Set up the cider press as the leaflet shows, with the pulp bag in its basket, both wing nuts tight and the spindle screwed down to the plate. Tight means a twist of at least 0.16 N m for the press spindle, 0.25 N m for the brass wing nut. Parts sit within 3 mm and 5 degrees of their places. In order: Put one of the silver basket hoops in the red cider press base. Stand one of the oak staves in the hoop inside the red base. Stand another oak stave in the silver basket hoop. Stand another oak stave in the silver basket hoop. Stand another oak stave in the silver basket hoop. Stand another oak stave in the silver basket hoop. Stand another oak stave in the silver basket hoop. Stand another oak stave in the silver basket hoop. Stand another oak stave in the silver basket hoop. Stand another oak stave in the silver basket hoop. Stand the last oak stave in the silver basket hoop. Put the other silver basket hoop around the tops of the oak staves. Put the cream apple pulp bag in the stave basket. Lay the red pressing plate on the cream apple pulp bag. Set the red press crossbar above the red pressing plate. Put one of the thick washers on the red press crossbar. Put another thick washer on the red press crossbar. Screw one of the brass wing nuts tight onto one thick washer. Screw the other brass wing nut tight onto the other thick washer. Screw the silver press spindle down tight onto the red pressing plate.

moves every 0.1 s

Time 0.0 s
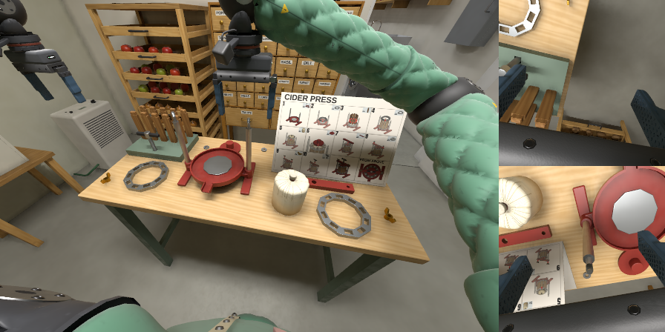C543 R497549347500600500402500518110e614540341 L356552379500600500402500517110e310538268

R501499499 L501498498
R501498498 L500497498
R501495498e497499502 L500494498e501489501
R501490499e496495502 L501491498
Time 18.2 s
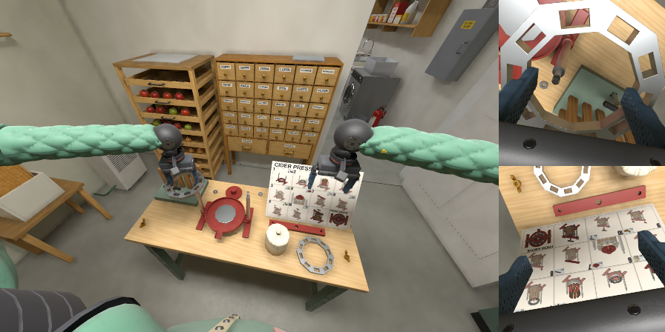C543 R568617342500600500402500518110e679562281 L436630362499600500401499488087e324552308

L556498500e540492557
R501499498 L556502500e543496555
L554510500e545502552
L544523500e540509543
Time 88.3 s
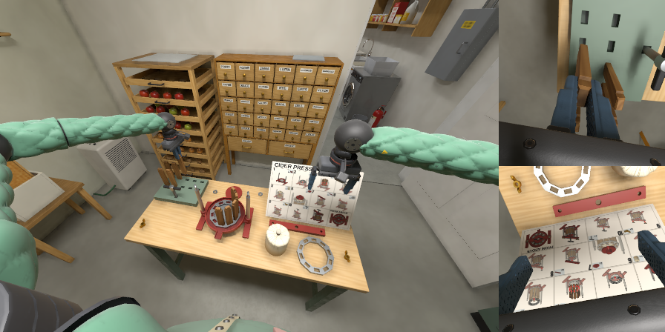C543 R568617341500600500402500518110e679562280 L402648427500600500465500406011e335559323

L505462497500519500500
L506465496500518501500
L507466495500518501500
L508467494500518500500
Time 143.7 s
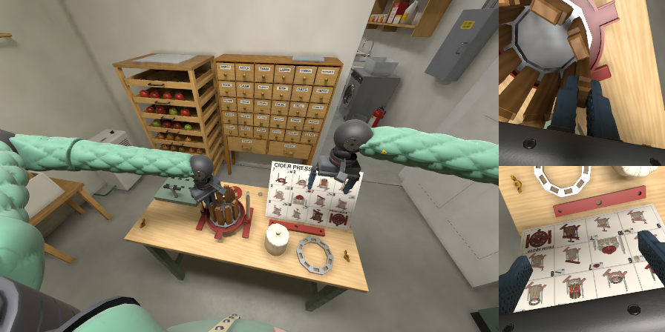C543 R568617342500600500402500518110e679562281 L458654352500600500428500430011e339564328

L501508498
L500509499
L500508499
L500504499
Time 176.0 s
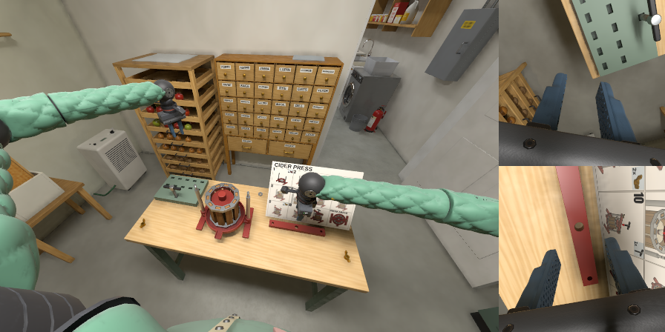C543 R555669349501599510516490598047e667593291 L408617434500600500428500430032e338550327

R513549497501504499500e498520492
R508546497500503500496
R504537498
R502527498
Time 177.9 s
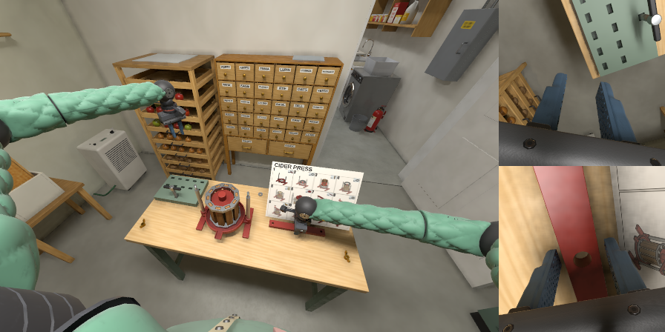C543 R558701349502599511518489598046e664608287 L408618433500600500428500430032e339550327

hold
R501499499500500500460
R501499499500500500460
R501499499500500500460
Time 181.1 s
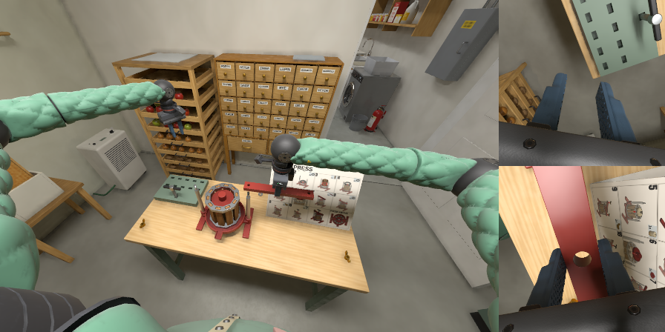C543 R525632353501600506518494598034e649580316 L409618433500600500428500430032e339550326

R446495506499499501500
R447495506498499500500
R445496506
R445496507499500501500
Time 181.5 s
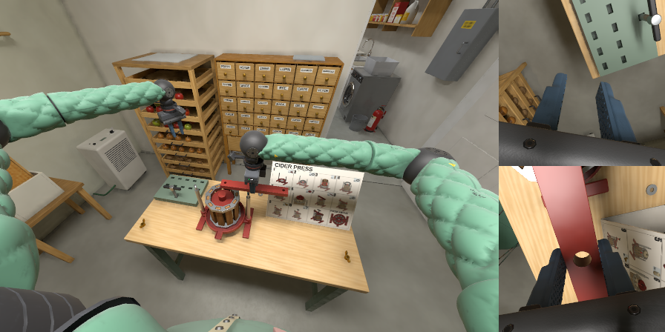C543 R501632357501600504518496598034e627583331 L409617433500600500428500430032e339550326

R447496507499500501500
R447495507498499501500
R449497507
R454499506499500501500
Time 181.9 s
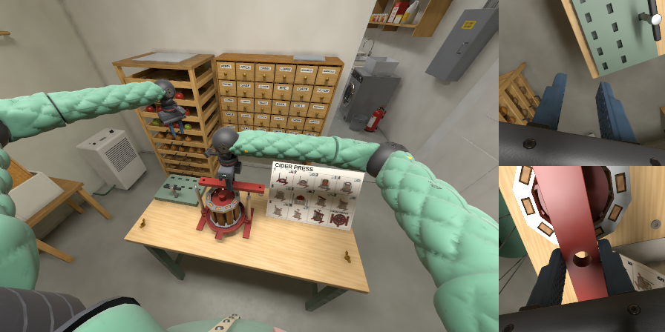C543 R479633360501600501517499598034e606584340 L409617433500600500428500430032e340550326

R466503503499500501500
R478506502
R491503501
hold
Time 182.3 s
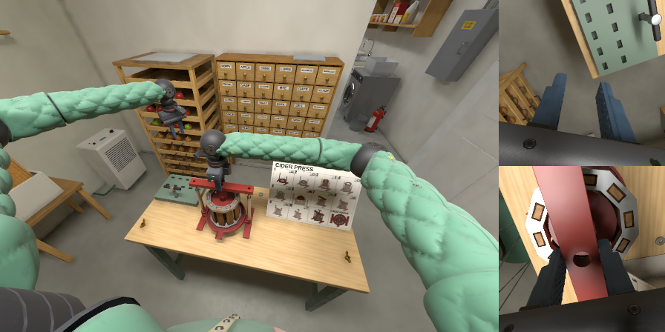C543 R471636361500600500517500599034e596586343 L410617433500600500428500430032e340550326

R502495499
hold
R500496498
R500499499
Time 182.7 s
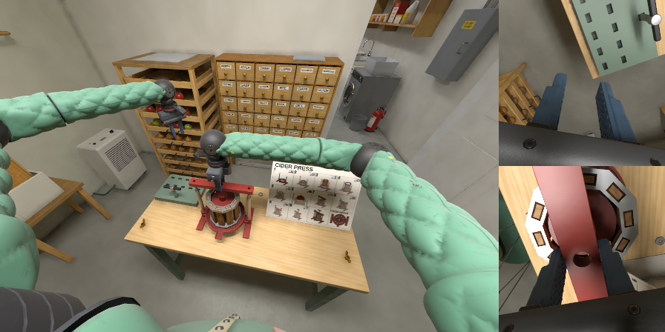C543 R470636362500600500517500599034e595586343 L409617433500600500428500430032e340550326

R500503499
R500505499
R501505499
R501505499
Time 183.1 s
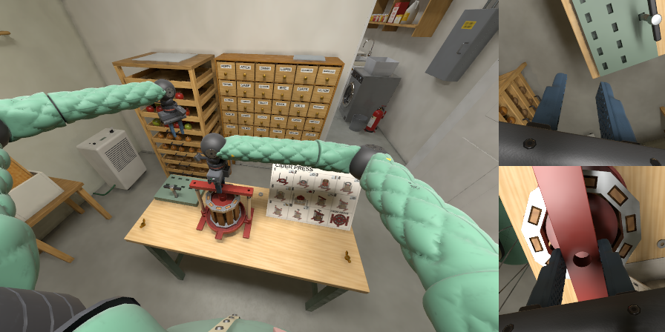C543 R470639362500600500517500599034e595588343 L409617433500600500428500430032e340550326

R501505498
R501505498
R501505498
R501505499
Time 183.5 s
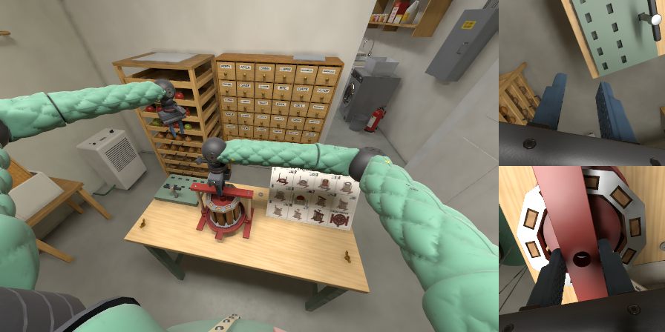C543 R470643362500600500517500599034e595590342 L409617433500600500428500430032e340550326

R501504499
R501501499
hold
hold
R501500498500500500516
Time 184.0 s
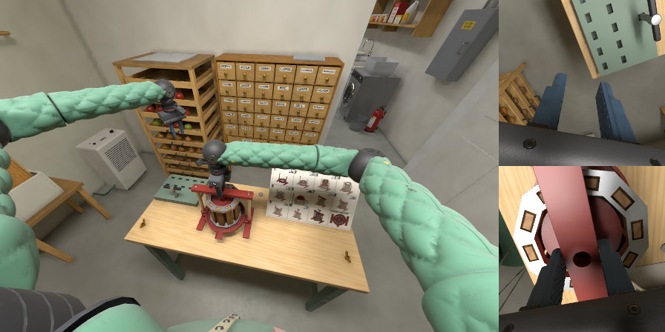C543 R470646362500600500517500599034e595591342 L409617433500600500428500430032e340550326

hold
hold
hold
R501490499 L501489499501503500500
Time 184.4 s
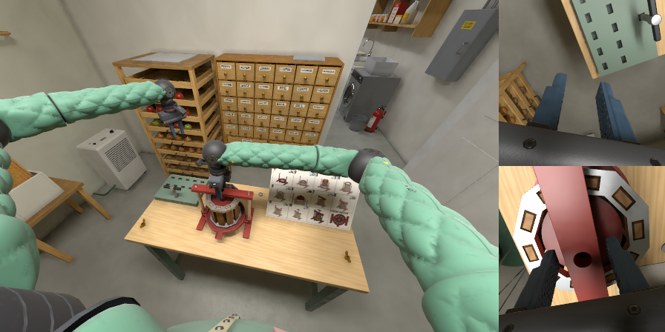C543 R470646362500600500517500599050e595591342 L409617433500600500428500431032e340550326

R501475499 L502472499501509501500
R511469496 L504460497501515501504
R530474489 L507456496501518501500e508487508
R546482485 L510460495501519501500
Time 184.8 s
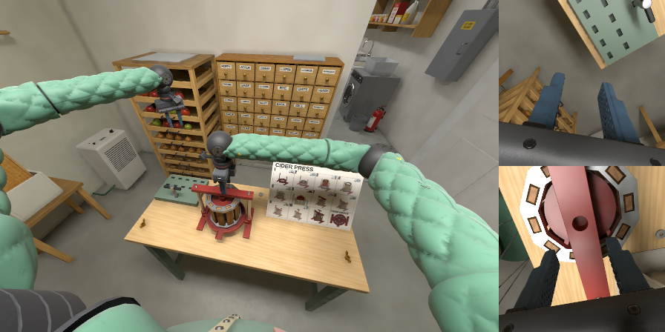C543 R479635359500600500517500599050e602586342 L411602432499600502414500448036e340546326

R552485485 L514464496501519501500
R552489485 L516472495501519501500
R552491485 L518477495501519500500
R551492484 L521483494501519500500
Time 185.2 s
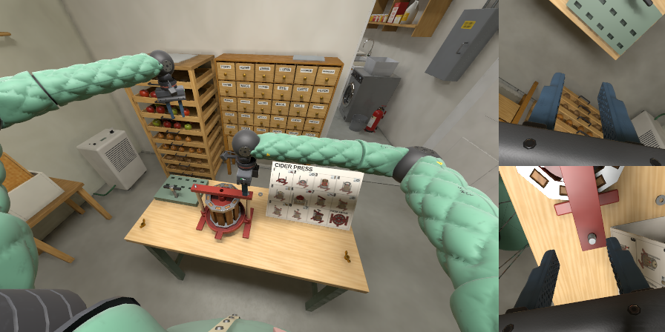C543 R500631354500600501517499599050e621584334 L417591431499600504403500475036e340542327

R551492484 L524488493501519500500e512494512
R550492484 L527493491501519500500
R551492484 L530498490501519501500
R552492484 L533504490501519501505
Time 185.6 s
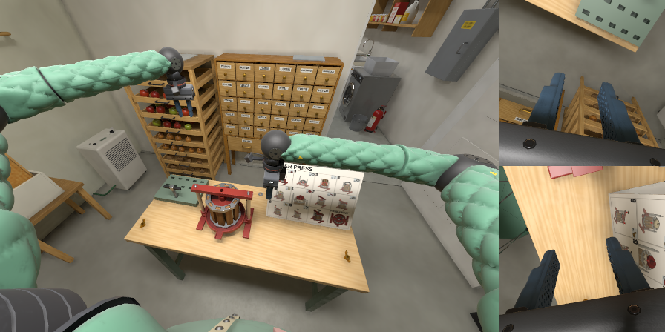C543 R521628347500600501517500599050e642581321 L429589428500600506400500503036e343540330

R552493485e544491465 L536508490501519500500
R552493485 L539513489501519499500
R552492484 L540517489501519499500
R551492484 L542522488501519500500e519507519
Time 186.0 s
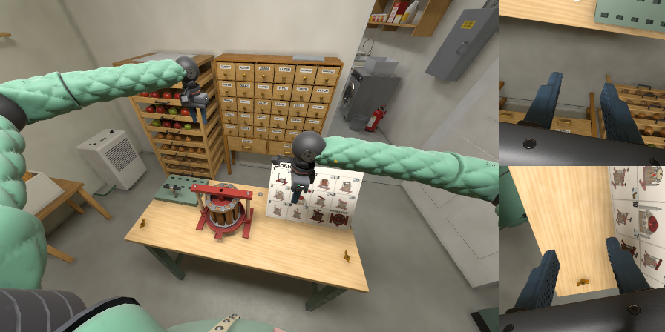C543 R543625341500600500517500599050e661577304 L445596424502600507405500531041e347542335

R551492484 L544525487501519500500e522508521
R552492484 L546526486501520499500e524510522
R551493484 L546527486501519499500e525511522
R552492484 L547528487501519499500
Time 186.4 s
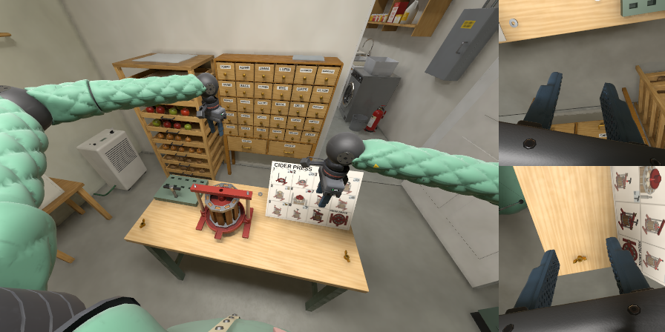C543 R564622335500600500517500599050e676573283 L464608419505600507418500557041e355545343

R552492484 L546528487501519499500
R552492485 L545529487501520499500
R552492485e522487445 L543529487501520499500e530515522
R548493485e517487449 L539529488501518499505e529514519
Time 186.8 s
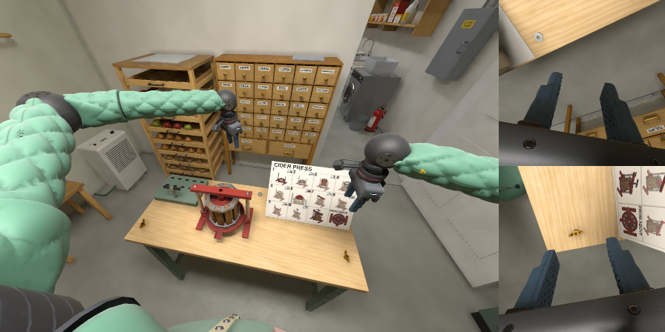C543 R587620329499600500517500599050e688568257 L483621414508599506438500578041e365551351

R545493485 L537531489501519498500e528518518
R537494488 L533533490501519498500e529520517
R528494491 L531536490501519499497e529520516
R517496494 L528537491501519499500
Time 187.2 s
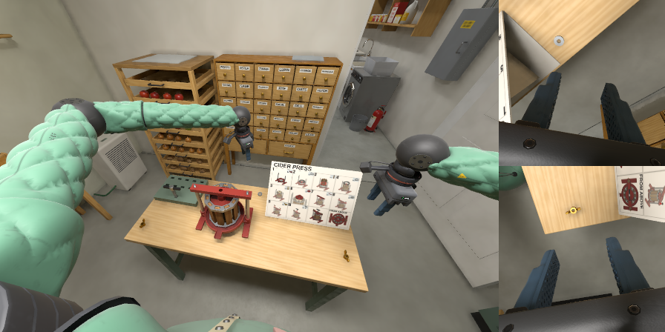C543 R601618325500600500517500599050e692563238 L498637410511599505463500593043e375558358

R507497497 L526539492500519498500
L522539493500519498500
L520540493501519498500e523523509
L518541493501519498503e523523508
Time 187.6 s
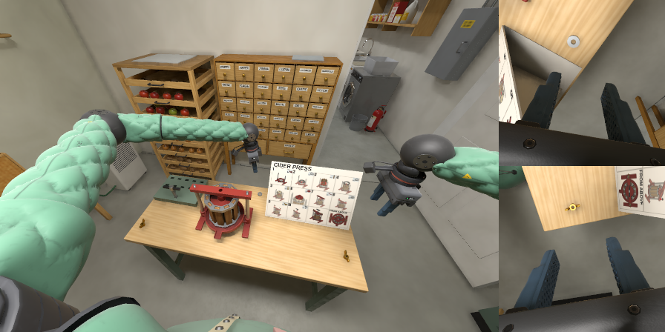C543 R602617324500600500517500599050e693563235 L508654407514599501491500600043e384567361

L515542494500519499500e524526507
L512546494500519499504e524528506
L510546495501519498500e521527504
L506548496501519498500
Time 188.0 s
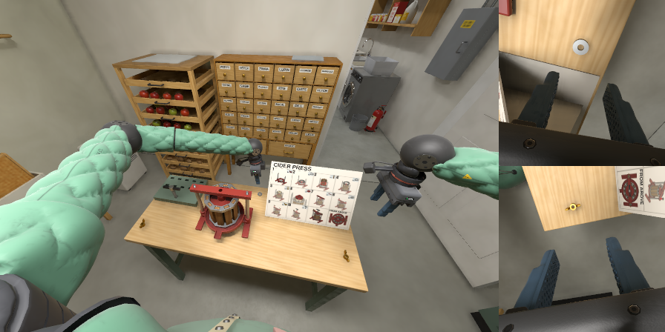C543 R602618324500600500517500599050e692563235 L513675405516599497519500598047e391577363

L504548497500518499500
L502542498500515499500
L501533498500512499500
L499520499500508499500e513513501
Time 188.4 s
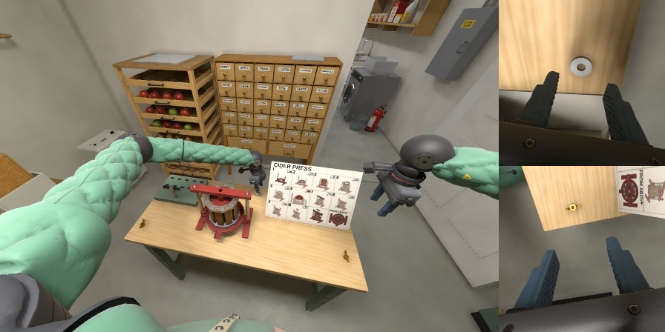C543 R602618324500600500517500599050e692563235 L514692404516598493540501592047e397588363

hold
L499499500
hold
hold
hold
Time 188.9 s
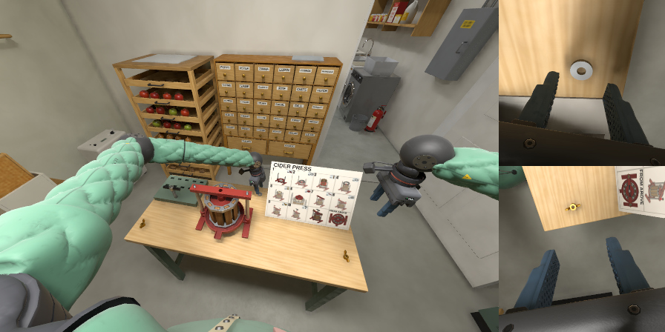C543 R602618324500600500517500599050e692563236 L514693405516598493541500591047e398589363

L498498499
R497499500 L497499499
R496498500
hold
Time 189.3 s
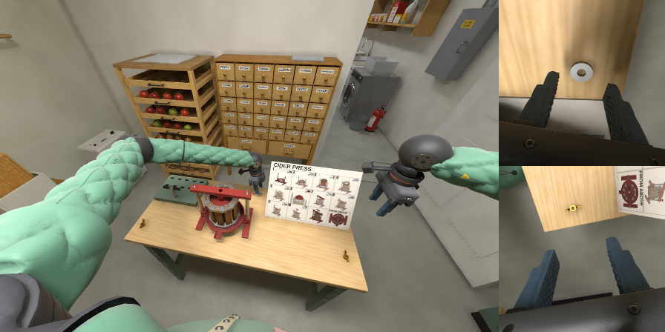C543 R602618324500600500517500599050e692563236 L514693405516598493541500591047e397589363

hold
hold
R499499499 L500506499
L501514498
L501515498
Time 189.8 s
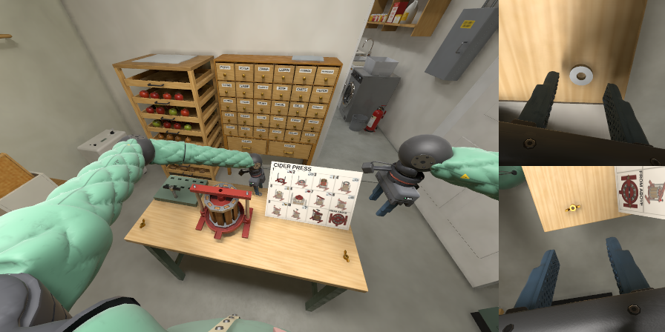C543 R602618324500600500517500599050e692563236 L514697405516598493541500591047e398591363

L502512498501500500500
L501509498
L501508498
L500504499500500500500
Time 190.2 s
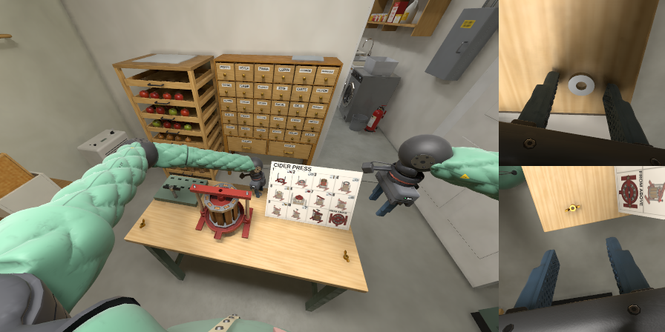C543 R602618324500600500517500599050e692563236 L515701404516599493541500591047e400594362

L499500499
hold
L499498499500500500460
L499499499500500500460
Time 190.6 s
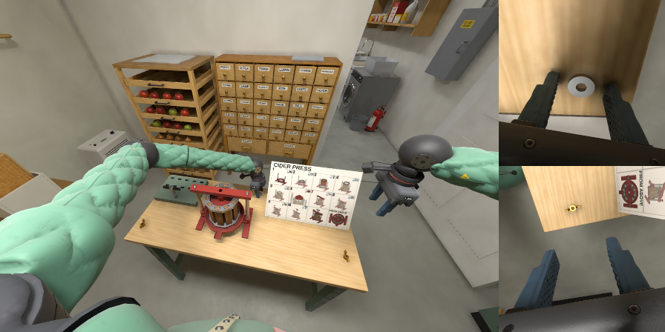C543 R602618324500600500517500599050e692563236 L515702404516599493541500591043e400594362

L499499499500500500460
L499498499500500500468
L499498499
hold
L499497500
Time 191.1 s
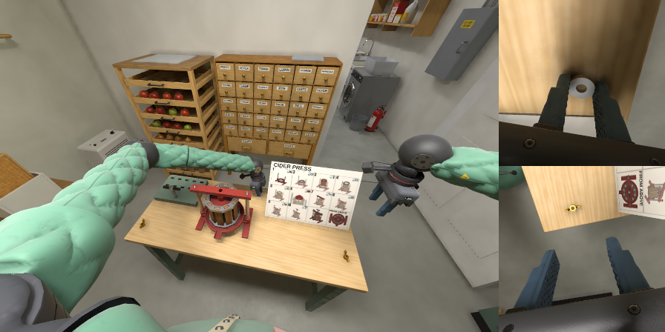C543 R602618324500600500517500599050e692563236 L515702404515599493541500591025e400594362

L497489500
L496480500e500491503
L496478501
L497482500
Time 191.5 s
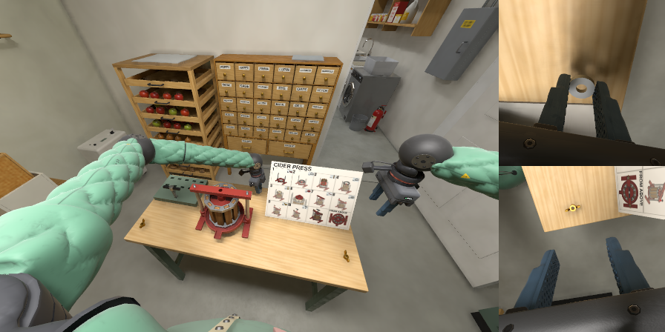C543 R602617324500600500517500599050e692563236 L514695405516599493541500591025e398590363

R499498499 L498489500
hold
hold
hold
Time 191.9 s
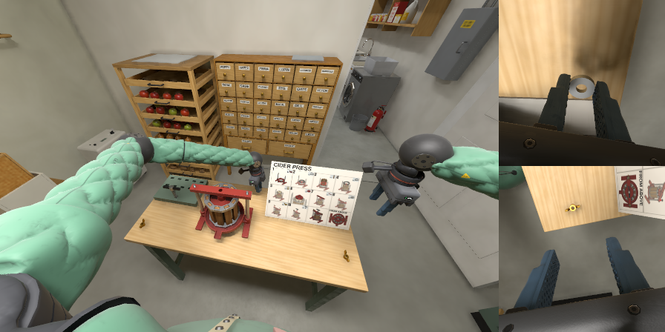C543 R602617324500600500517500599050e692563236 L514693405515599493541500591025e397589363

L498481497
L497462495
L495449490e490476502
L494449484e489475501
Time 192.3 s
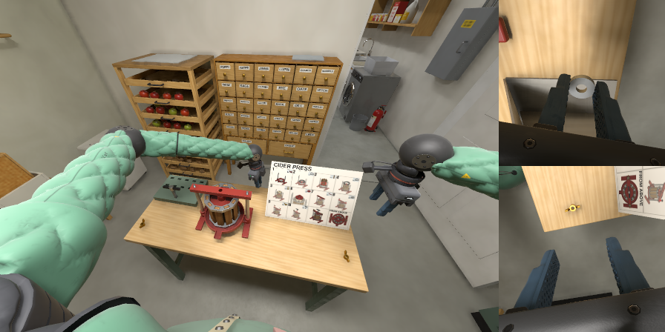C543 R602617324500600500517500599050e692563236 L513677402516599494541500591025e393582363

L492449479e484476498
L490452473e482479496
L488453469e482480495
L488457466e482482494
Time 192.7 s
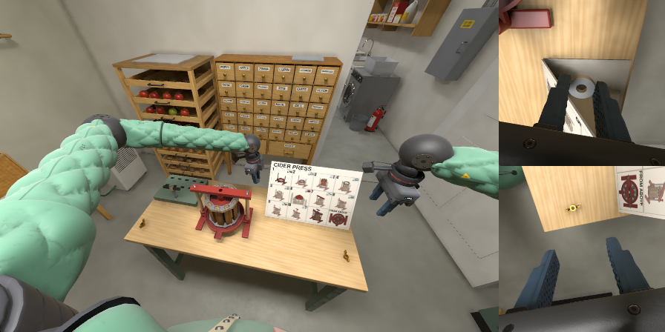C543 R602617324500600500517500599050e692563236 L509657391516599494541499591025e383571361

L487458463e479483492
L485459461e479484491
L485462460e480483491
L484464458e480485490
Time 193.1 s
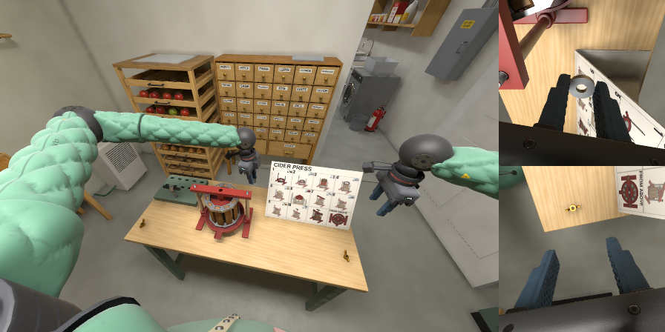C543 R602618324500600500517500599050e693563236 L504642377516599494541499591025e373562356

L485468459e481488490
L486471461499500500500e484489491
L489477469e490490494
L491484478
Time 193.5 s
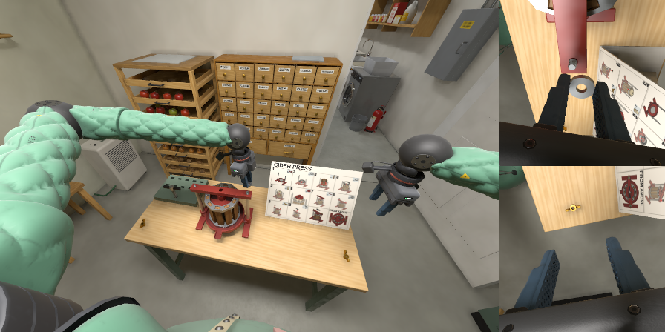C543 R602617325500600500517500599050e693563237 L498630361516599494541499591025e365557352

L495490488
hold
hold
hold
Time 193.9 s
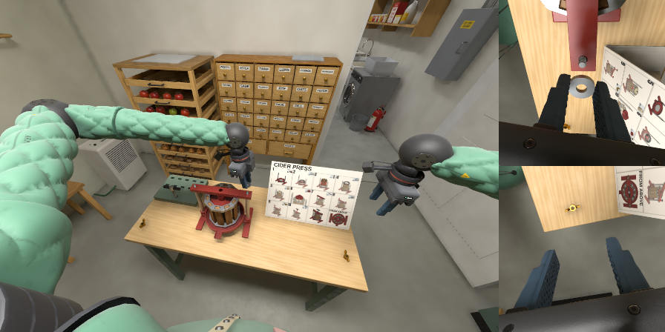C543 R602618325500600500517500599050e693563237 L497629359516599493541500591025e364556351

L498502499
L498506498500500499500
L499509498
L499510499
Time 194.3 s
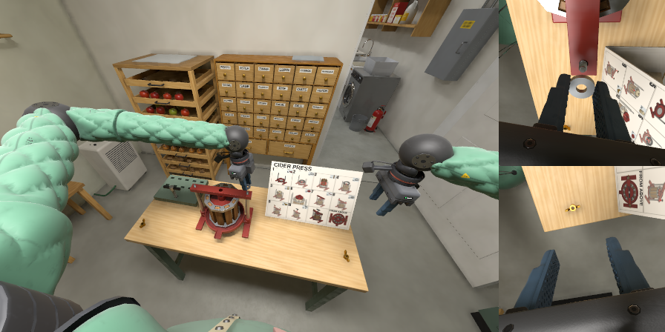C543 R602617325500600500517500599050e693563237 L497632358516598493541500591025e364557351

L499510499
L499510499
L499509499
L499509499
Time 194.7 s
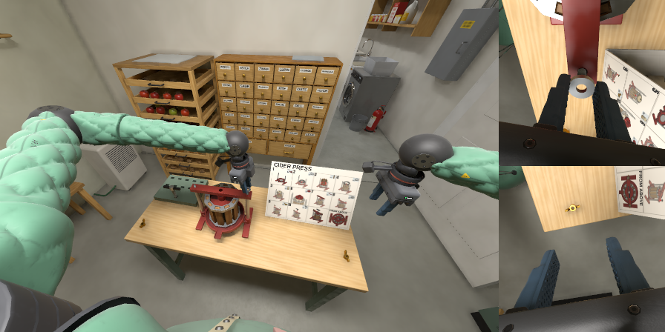C543 R602617325500600500517500599050e693563237 L497636358516598493541500591025e364560351

L498510499
L498510499
L499510499
L499508499e506504503
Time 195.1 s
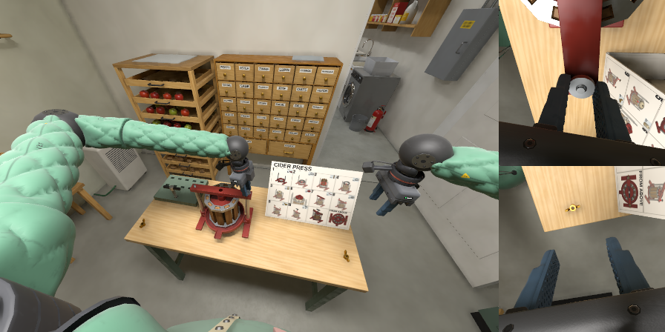C543 R602617325500600500517500599050e693563237 L497641358516598493541500591025e364563351

L499505499e505500503
Le503501502
hold
hold
L499500499500500500515
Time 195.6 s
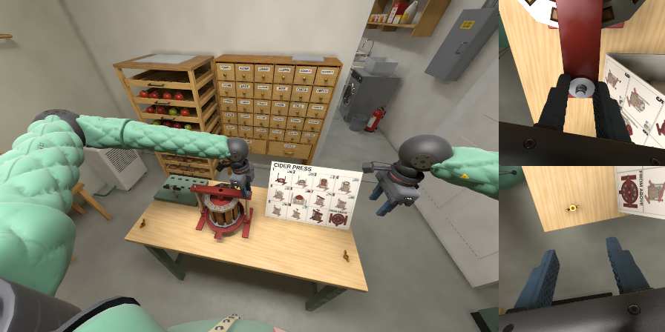C543 R602618325500600500517500599050e693563237 L497642359516598493541500591025e365563351

hold
hold
hold
L499496499
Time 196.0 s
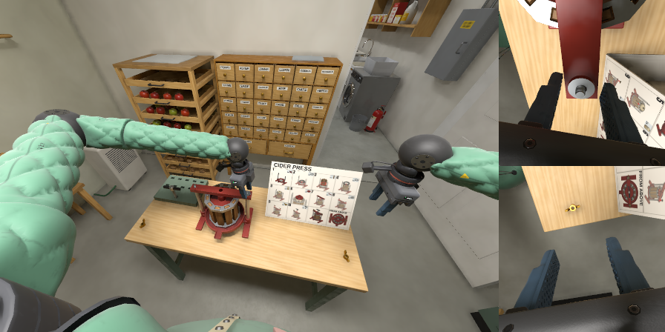C543 R602618325500600500517500599050e693563237 L497642358516598493541500591040e365563351

L498483500
L495471503
L482475515501500501500
L469488528501500503506e483491489
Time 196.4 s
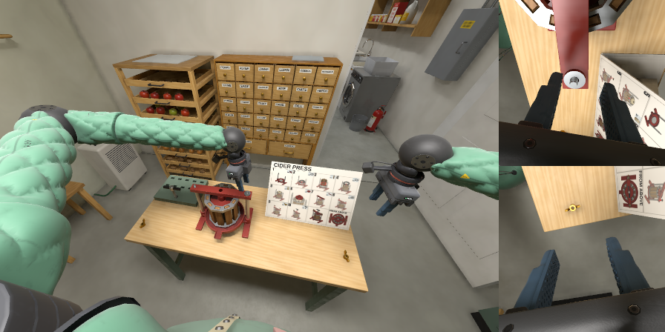C543 R602618325500600500517500599050e692563237 L492634363515599494541500591040e361559350

L462499535501500504500e485494489
L461506537502500504504e485498489
L462510537502500503500e487501490
L461512537502500503500
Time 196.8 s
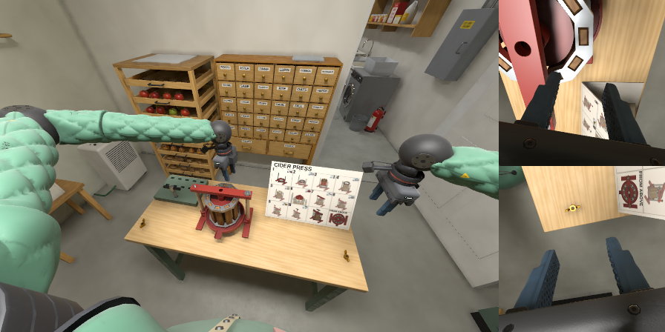C543 R602617325500600500517500599050e693563237 L478636378511599495541500591044e354557343

L463514535502500504500
L464517534502500504500
L465522533502500504500
L466527531502500503503e501509500
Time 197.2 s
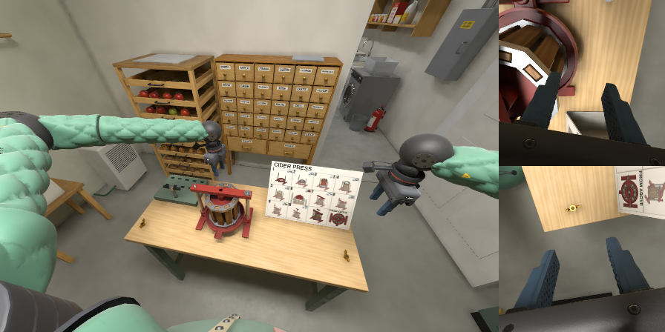C543 R602617325500600500517500599050e693563236 L463644393505600497541500591044e350559340

L469533528502500503500e503511502
L474537524e505512504
L478543520501500502500
L482544518502500502500
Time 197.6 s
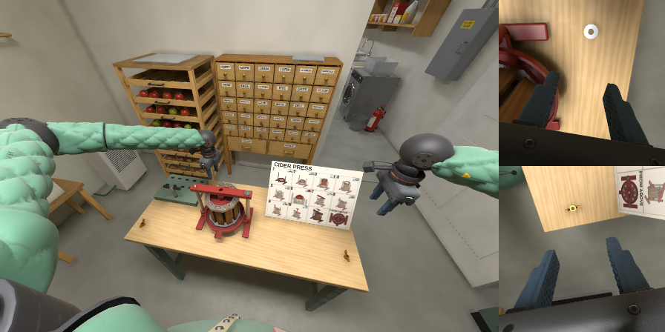C543 R602617325500600500517500599050e693563236 L451662405502600499541501591047e350563339

L486549512
L490550509501500501500e514523509
L494548505e516522510
L497545502e516520510
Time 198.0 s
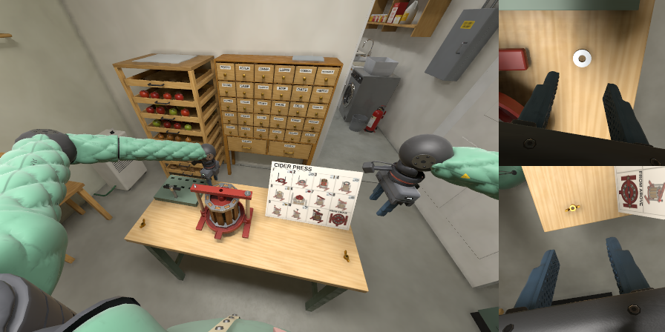C543 R602618325500600500517500599050e693563236 L447684409500600499541501591047e354573342

L497536500
L499525500
L500512499
hold
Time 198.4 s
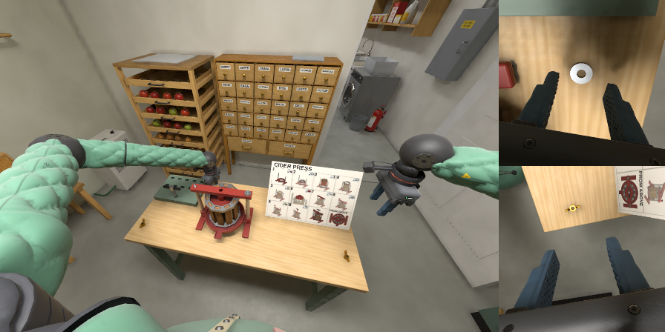C543 R602617324500600500517500599050e693563236 L447693409500600499541500591047e356578343

hold
hold
L499507499
L499515499
L500516499
